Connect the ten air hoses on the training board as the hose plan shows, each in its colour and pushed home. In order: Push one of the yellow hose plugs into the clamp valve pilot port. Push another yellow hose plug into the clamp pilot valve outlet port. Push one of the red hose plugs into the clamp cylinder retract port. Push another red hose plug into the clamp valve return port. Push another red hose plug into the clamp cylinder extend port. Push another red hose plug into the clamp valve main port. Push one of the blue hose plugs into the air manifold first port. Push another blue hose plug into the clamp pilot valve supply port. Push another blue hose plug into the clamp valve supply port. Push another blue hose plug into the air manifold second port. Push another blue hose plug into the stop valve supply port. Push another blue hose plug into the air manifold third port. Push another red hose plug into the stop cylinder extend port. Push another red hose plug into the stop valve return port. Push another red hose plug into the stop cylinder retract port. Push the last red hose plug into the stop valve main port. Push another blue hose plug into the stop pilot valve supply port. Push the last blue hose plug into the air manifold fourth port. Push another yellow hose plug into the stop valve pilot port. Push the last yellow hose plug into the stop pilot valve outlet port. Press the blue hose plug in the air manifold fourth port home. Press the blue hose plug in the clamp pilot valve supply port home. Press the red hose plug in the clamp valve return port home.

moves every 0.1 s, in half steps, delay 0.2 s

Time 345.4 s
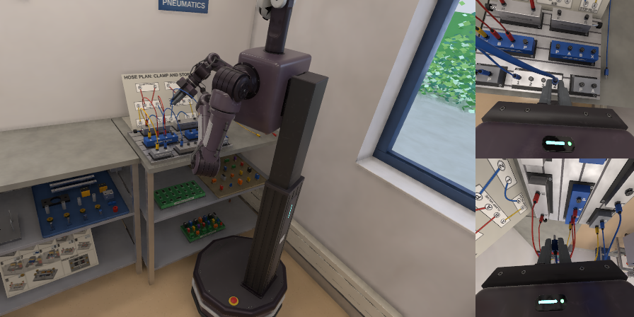C531 R434643606440574469562519424013e545619639 L478660581467583545578497562011e489647482

R520556471492512480500 L480502472500490503500
R515550478496506487500 L490500480500494503500
R512544484 L495502486
R507534490 L496502493
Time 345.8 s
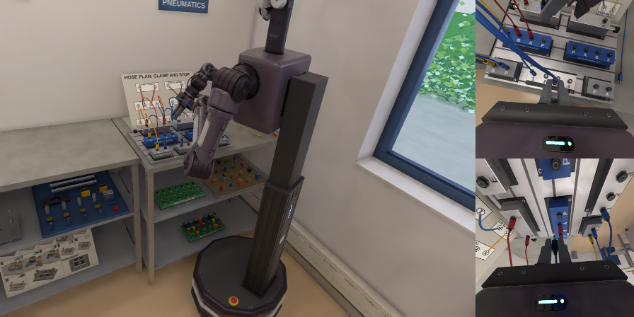C531 R438659598451581469555501416013e543623635 L472661574461582542572499569011e484645475

R503524497 L499502496
R500512500
hold
hold
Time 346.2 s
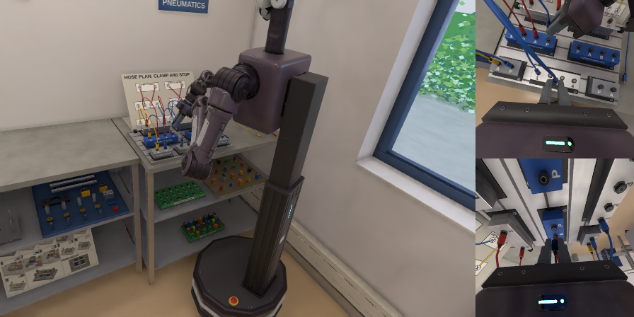C531 R439667596452582469554500416013e544625633 L471661572460582541572500570011e483644473

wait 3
R503500500 L503500500
hold
R503498500
hold
